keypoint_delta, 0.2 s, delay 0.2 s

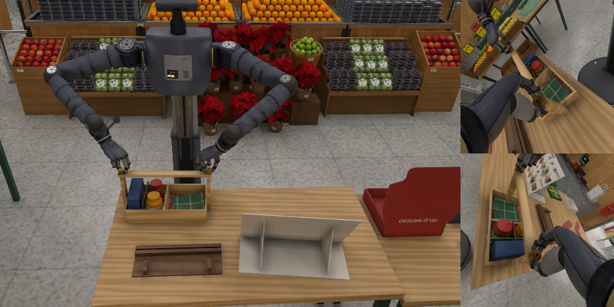R -434 1011 1373, 0 100 0, 84 0 -54, 19, tips 15 29 124, 24 62 125, 6 64 125, -10 42 56, -22 42 51. L -66 1012 1384, 0 100 0, 99 0 -15, 18, tips 16 -30 124, 23 -62 124, 6 -65 125, -10 -43 56, -22 -42 51. Base. Camera 1231, 1 56 83, 100 -2 0

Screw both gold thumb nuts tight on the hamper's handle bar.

R499501499523500503476501500t501520493i498490497m500489496r500500500l500500500 L497500499480500489521500510t499472489i498509497m500514494r500500500l501501500 B500500500
